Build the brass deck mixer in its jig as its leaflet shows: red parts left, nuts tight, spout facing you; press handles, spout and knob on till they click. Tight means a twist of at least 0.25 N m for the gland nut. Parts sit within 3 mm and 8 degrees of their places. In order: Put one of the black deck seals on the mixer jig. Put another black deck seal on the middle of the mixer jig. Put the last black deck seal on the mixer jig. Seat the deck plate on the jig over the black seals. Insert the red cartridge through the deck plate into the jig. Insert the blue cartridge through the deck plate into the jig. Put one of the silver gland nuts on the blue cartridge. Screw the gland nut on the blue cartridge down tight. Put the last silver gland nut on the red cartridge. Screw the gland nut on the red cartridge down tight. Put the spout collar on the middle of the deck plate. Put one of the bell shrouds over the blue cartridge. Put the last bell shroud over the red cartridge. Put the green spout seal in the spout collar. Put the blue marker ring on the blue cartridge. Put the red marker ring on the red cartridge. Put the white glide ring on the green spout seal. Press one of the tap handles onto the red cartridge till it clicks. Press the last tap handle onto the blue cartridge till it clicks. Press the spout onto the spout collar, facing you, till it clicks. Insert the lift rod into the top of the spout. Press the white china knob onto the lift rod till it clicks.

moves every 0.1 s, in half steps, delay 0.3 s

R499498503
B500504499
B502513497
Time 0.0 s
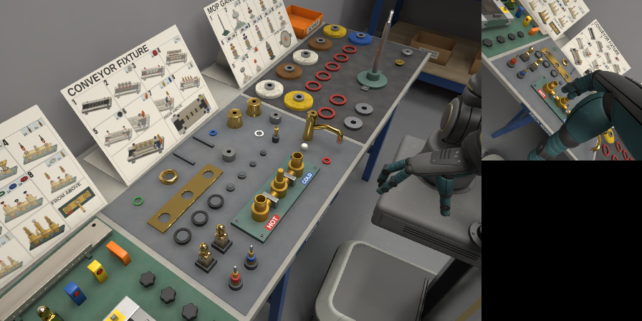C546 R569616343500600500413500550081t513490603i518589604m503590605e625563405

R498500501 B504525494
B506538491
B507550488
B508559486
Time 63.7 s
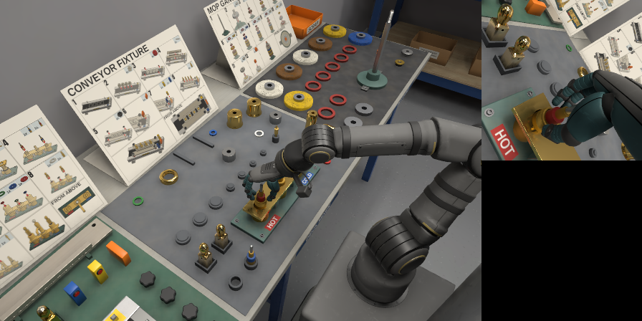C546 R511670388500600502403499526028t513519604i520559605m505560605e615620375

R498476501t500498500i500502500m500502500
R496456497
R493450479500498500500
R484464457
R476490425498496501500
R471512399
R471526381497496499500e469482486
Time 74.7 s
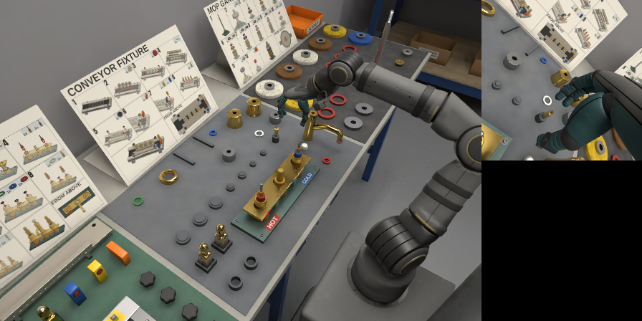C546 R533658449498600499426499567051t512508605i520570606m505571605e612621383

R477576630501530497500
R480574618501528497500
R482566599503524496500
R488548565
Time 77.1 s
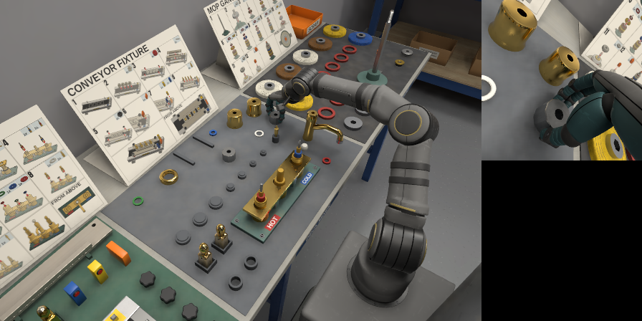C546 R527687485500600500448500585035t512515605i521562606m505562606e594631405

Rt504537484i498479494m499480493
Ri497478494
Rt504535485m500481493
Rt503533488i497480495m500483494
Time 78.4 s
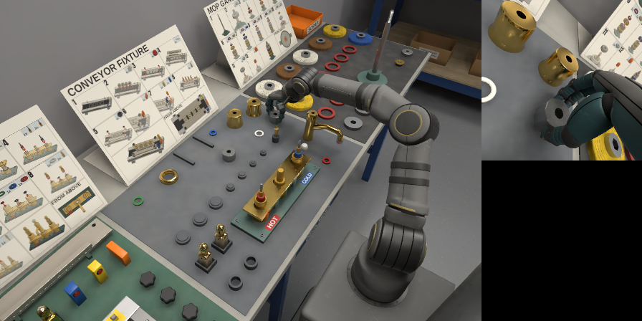C546 R528684484500600500449500586033t512516604i521562606m506562605e594629404

R520396391498522501500t503531489i498483496m499485495
R520412382497524499500t504533488i498483495e495434366
R521430380497524499500e503450373
R519440374497526499500t503531489e523472394
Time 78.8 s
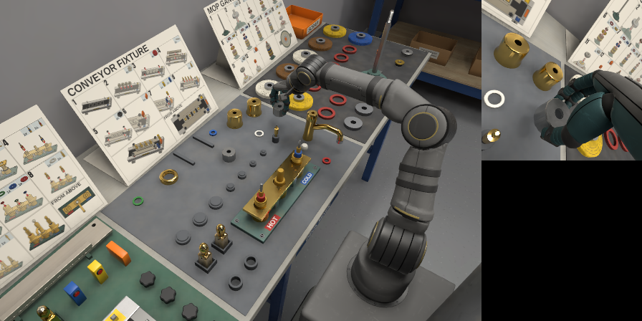C546 R530667471499600501457499590032t512517604i521562605m505561605e595618389

R521444369496528497500t503530490i497484496m500486495e551492421
R524442363497528499500t503529490
R527444359499530498500t503528491i498485496m500487495
R527462368500528500500t503527492m501488496
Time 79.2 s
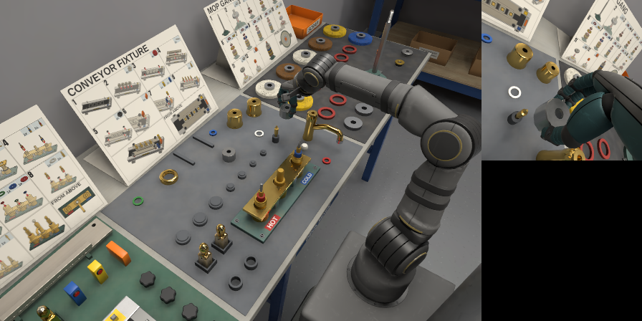C546 R533657452499600500470500595032t512517604i521562605m505561605e598612372

R524486381499526498500i498486497
R518502415499520498500t503526492
R511504448
R505502478
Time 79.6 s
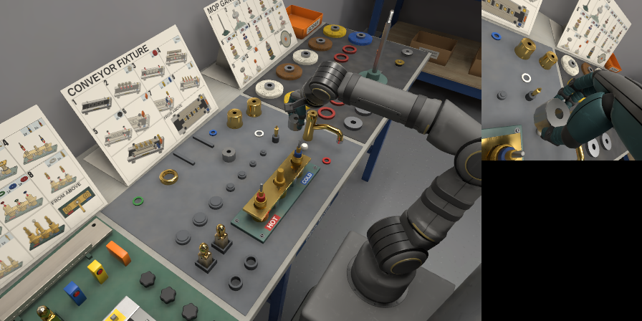C546 R536651431499600500484500599032t512517604i521562605m505561605e609615364

hold
hold
hold
R499510503
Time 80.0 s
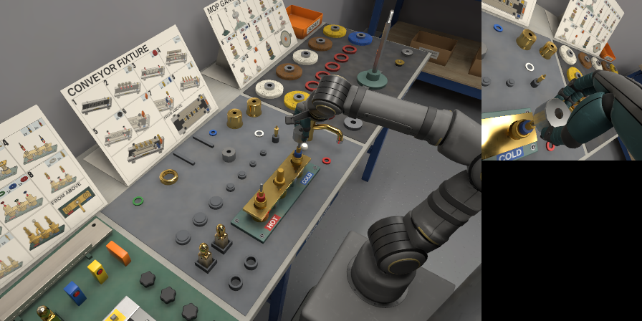C546 R538651425500600500489500599033t512517604i520562605m506561605e612616362

R499524503
R499546503e506502504
R499562503e508504503
R498568501
R500564500
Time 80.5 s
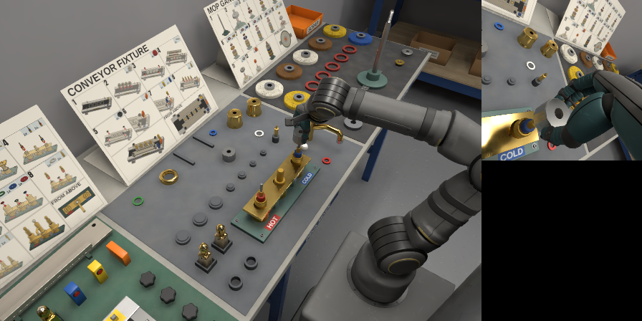C546 R538654425500600500489500599033t512517604i520562605m506561605e612616362

R498552501
R498542501
R496528502
R498516501
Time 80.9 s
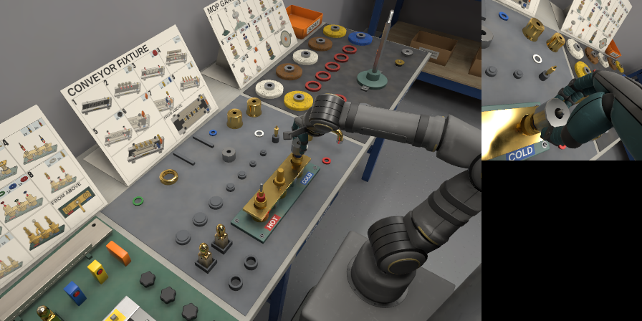C546 R538665425500600500489500599033t512517604i520562605m506561605e612616362

hold
hold
hold
R498502501500534500500t501514497i499493498m500494498
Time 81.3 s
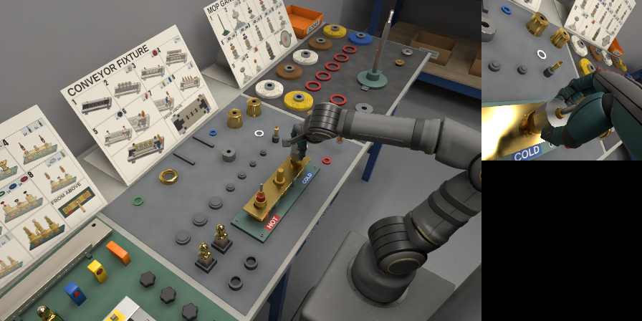C546 R537668425500600500489500599033t512517604i520562605m506561605e612616362

R498502501500568500500t500501500i500499500m500499500
R498502501500598500500t500501500i500499500m500499500
R498502501500610500500t501501500i500499500m500499500
R498502501500614500500t502507500i499498500
R498500501499610498500t502508499m500497499
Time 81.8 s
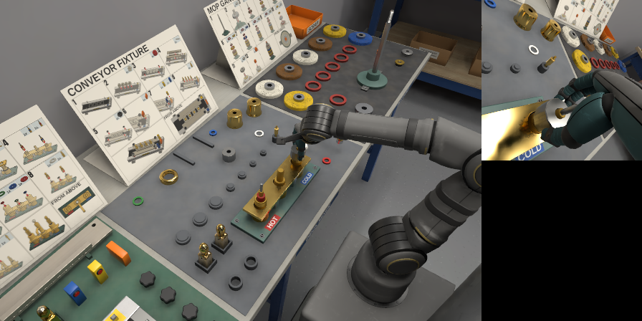C546 R537668425500600500516500599035t511515605i521563605m506562605e604613361

R498500501499586498500t501503500i500499500m500499500
R498500501t500499500i500501500m500501500
R499500503500484500500t500497500m500501500
R501500502500422500500t500497500i500502500m500502500e583506499
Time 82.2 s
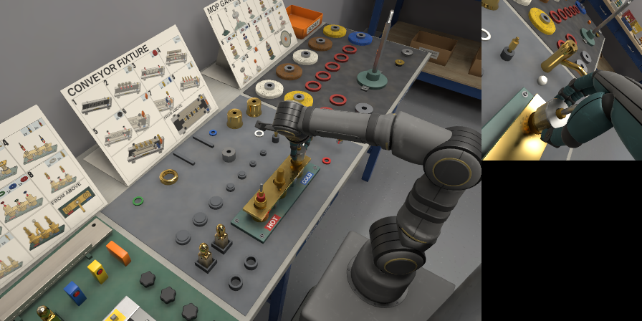C546 R537668425500600500568500574035t511515605i520563606m506563605e587610361

R500500500500376500500t500497500i500503500m500502500
R500500500500354500500t500497500m500503500
R500500500500348500500t501498500e657550515
R500500500501346502500t501500500m500501500
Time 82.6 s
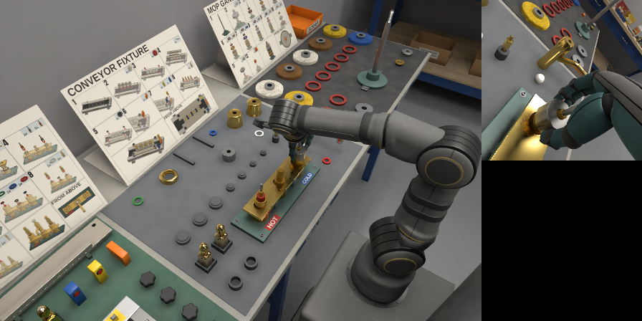C546 R537668425500600499549501587040t511512605i520565606m506565606e593610361

R500498500501346502500e642584559
R498500501501346502500t501501500
R498500501501346502500e603616617
R499502503501346502500
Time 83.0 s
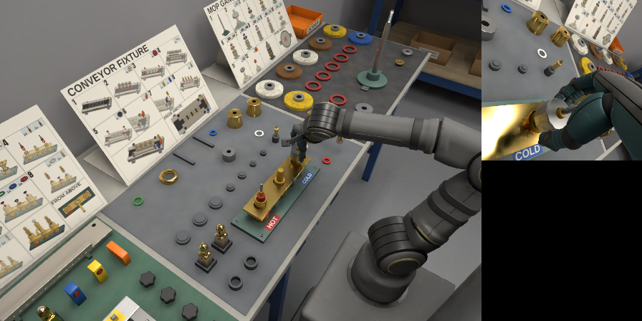C546 R537668425500600499470501595043t512511605i520567606m506567606e617619364

R499502503501344502500e538632652
R497504504500344500500
R497506504500344500500e462584632
R496504502500352500500t501503500i500497500m500497500e439546606
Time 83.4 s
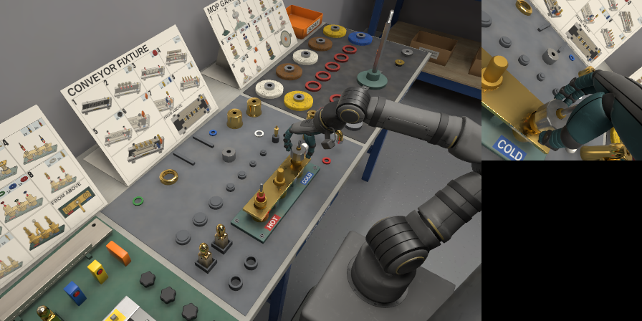C546 R538668425500600500409500543043t512512605i520567606m506567606e631637383

R498502501501384502500t501505500i500495500m500494500
Ri500495500
R500500500500508500500t500502500i500498500m500498500
R500498500500576500500t500513498i499494499m499494498
